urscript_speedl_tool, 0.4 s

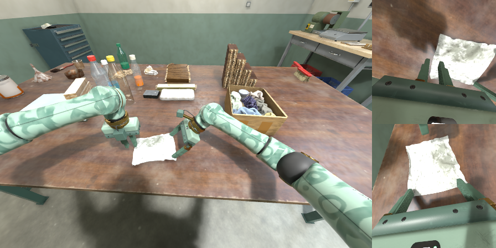R -53 441 329, -70 71 -12, -17 0 99, 109. L -223 410 305, 1 100 -1, 99 -1 16, 22. Camera 1257, 0 70 72, 100 0 0

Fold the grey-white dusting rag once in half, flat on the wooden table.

speedl(in_tool([0.000, 0.000, 0.000, 0.00, 0.00, 0.00]), a=5) # right
rq_move(2) # right
speedl(in_tool([-0.004, 0.003, 0.068, 0.00, 0.00, 0.00]), a=5) # left
rq_move(204) # left
